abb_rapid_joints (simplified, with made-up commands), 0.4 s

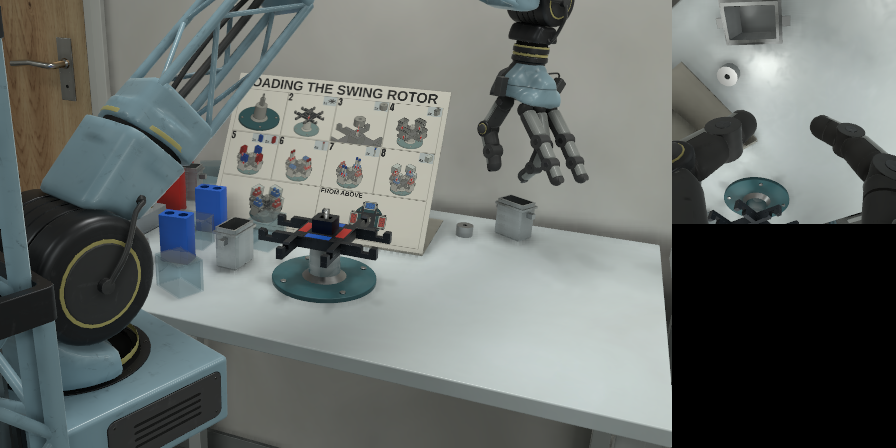R joints -2 43 -14 65 10 78 93, 857 -71 161, -8 2 -100, -25 -97 0, 47, tips 0 -36 176, 30 125 157, 0 34 178, -30 125 157. Torso joints 355. Base. Camera -278 -663 514, 70 61 -36, 67 -74 3
MoveAbsJ [-2.3,43.2,-14.3,64.7,10.4,77.9,93.1], v10, fine, tool0;
g_MoveTo 46.9;
Set_thumb [0.0,-36.5,175.8];
Set_index [30.3,124.6,157.0];
Set_middle [0.0,33.7,177.9];
Set_ring [-30.3,124.6,157.0];
Set_torso [355.0];
Set_base [0.0,0.0,0.0];

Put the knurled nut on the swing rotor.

MoveAbsJ [-4.2,47.1,-16.7,61.9,14.8,77.6,109.5], v150, fine, tool0;
g_MoveTo 46.7;
Set_thumb [0.0,-36.8,176.0];
Set_index [30.3,123.8,157.8];
Set_middle [0.0,33.9,177.7];
Set_ring [-30.3,123.8,157.8];
